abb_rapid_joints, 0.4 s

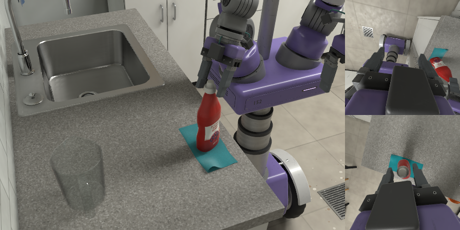R joints 60 -29 36 137 -27 38 53, 278 -366 205, 22 -40 -89, -87 -49 0, 54. L joints -46 37 -10 76 -10 80 40, 422 -80 246, 0 0 -100, 0 -100 0, 94. Torso joints 242. Camera 990 -741 764, -73 27 -63, 36 93 -1
T_ROB_R: MoveAbsJ [60.1,-28.7,36.1,136.8,-27.0,38.1,52.6], vmax, fine, tool0;
T_ROB_R: g_MoveTo 54.1;
T_ROB_L: MoveAbsJ [-45.9,37.1,-10.0,75.6,-10.0,80.2,40.1], vmax, fine, tool0;
T_ROB_L: g_MoveTo 94.0;
Set_torso [242.3];

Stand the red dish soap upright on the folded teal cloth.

T_ROB_R: MoveAbsJ [57.3,-31.0,34.6,135.6,-24.8,41.8,50.8], vmax, fine, tool0;
T_ROB_L: MoveAbsJ [-45.9,37.0,-10.0,75.7,-10.0,80.2,40.1], vmax, fine, tool0;
